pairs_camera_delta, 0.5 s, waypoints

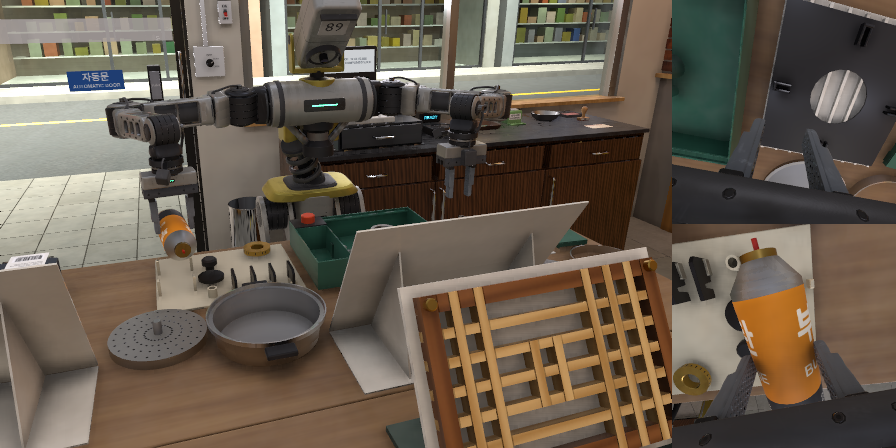R -352 3 1193, 1 93 36, -91 15 -38, 60. L 304 -80 1358, 1 93 36, 95 -12 28, 40. Base. Camera 564, -1 -93 -36

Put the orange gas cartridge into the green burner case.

R: position x=+44 y=-37 z=-8 rotation rx=-0.2 ry=-24.6 rz=-9.4 grip=-10 | L: position x=+0 y=+0 z=+0 | base forward=+0 left=+0 turn_left=+0.0
